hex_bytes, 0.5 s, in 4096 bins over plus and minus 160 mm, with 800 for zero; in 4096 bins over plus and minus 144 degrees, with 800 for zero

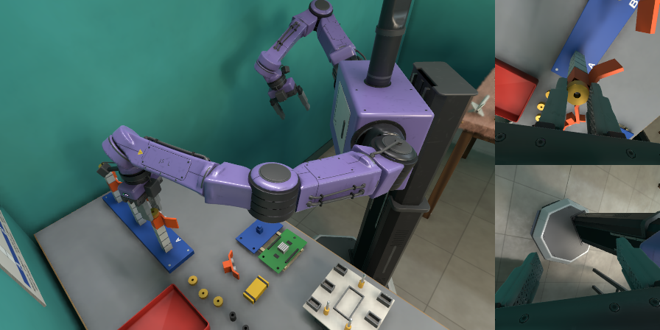R 148 566 983, 49 87 -4, 84 -48 -25, 94. L -284 571 509, 0 100 0, 40 0 92, 27. Base. Camera 758, -4 64 77, 100 6 0

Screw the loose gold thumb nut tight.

8008008008008008000007FA7FD801800800756982800800800
